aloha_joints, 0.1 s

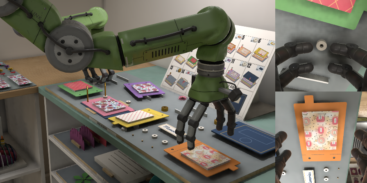R joints 27 -29 65 67 134 128 -72, 394 -356 889, 0 0 -100, -100 2 0, 111, tips 18 -64 147, 18 63 147, -18 63 147, -18 -64 147. L joints 19 7 28 58 37 -113 -58, 510 349 815, 1 0 -100, -25 97 0, 24, tips 18 20 131, 18 -20 131, -18 -20 130, -18 19 131. Torso joints 787. Base. Camera -225 -936 1277, 55 77 -32, 81 -58 1
[0.340, 0.123, 0.487, 1.007, 0.646, -1.965, -1.019, 0.19, 0.018, 0.020, 0.131, 0.018, -0.020, 0.131, -0.018, -0.020, 0.130, -0.018, 0.019, 0.131, 0.472, -0.514, 1.134, 1.166, 2.346, 2.236, -1.255, 0.88, 0.018, -0.064, 0.147, 0.018, 0.063, 0.147, -0.018, 0.063, 0.147, -0.018, -0.064, 0.147, 0.787, 0.000, 0.000, 0.000]

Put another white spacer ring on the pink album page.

[0.340, 0.123, 0.487, 1.007, 0.645, -1.966, -1.019, 0.10, 0.018, 0.013, 0.131, 0.018, -0.015, 0.131, -0.018, -0.015, 0.130, -0.018, 0.014, 0.131, 0.472, -0.514, 1.134, 1.167, 2.346, 2.236, -1.255, 0.88, 0.018, -0.063, 0.147, 0.018, 0.063, 0.147, -0.018, 0.063, 0.147, -0.018, -0.064, 0.147, 0.787, 0.000, 0.000, 0.000]
